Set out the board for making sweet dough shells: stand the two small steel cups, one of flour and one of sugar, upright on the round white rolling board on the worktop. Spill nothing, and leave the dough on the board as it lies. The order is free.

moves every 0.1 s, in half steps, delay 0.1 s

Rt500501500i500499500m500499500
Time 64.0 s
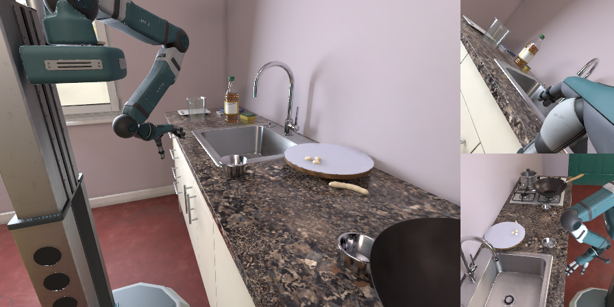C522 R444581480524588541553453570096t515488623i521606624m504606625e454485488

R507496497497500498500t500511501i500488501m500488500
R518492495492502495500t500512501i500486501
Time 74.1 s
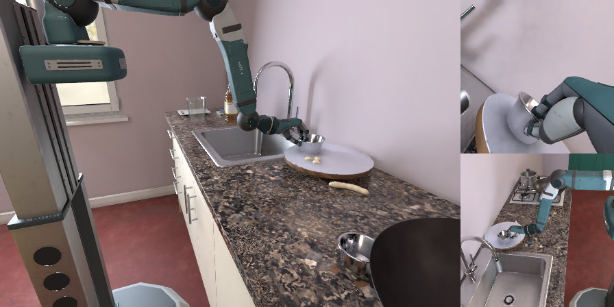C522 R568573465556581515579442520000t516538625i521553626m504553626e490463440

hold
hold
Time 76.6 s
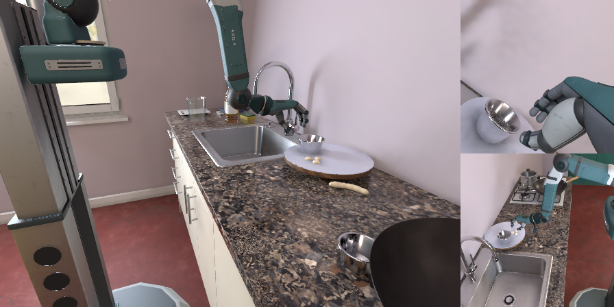C522 R560555450553584510583446515027t515526625i521567626m504567626e488440432

R495498399498518513500
R493498397498518513500
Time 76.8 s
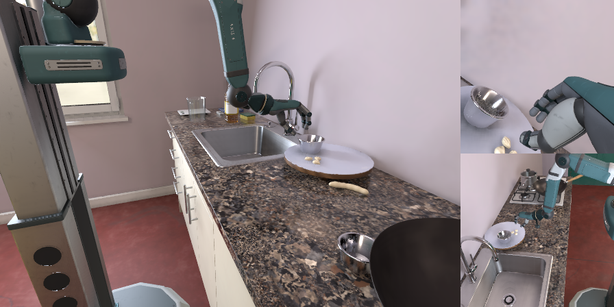C522 R560555443550586507586449511027t515526625i521567626m504567626e488439429

R494498396498520513500
R494498396498520513500
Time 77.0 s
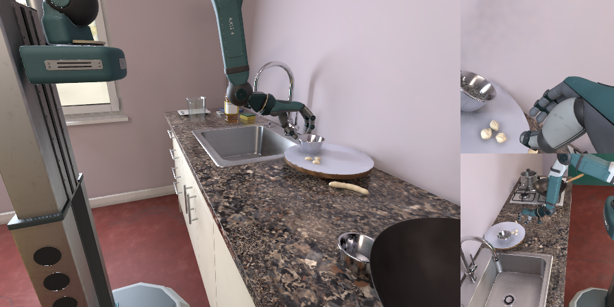C522 R558555430545589502589454504027t515526625i521567626m504567626e487435421

R496498397498520513500
R496498397500520514500
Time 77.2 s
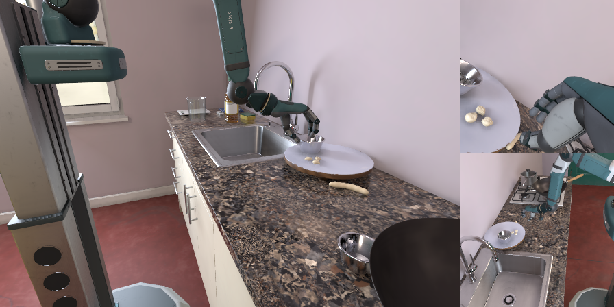C522 R558555419541591499591459498027t515526625i521567626m504567626e486433416

R495496394500520514500
R494498396501520513500
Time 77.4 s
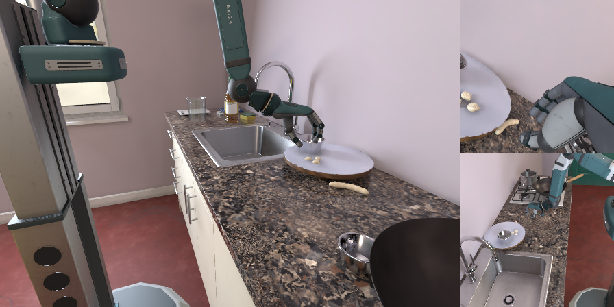C522 R557555412538593498592462493027t515526625i521567626m504567626e486432413

R494498396501520513500
R494498396501520513500
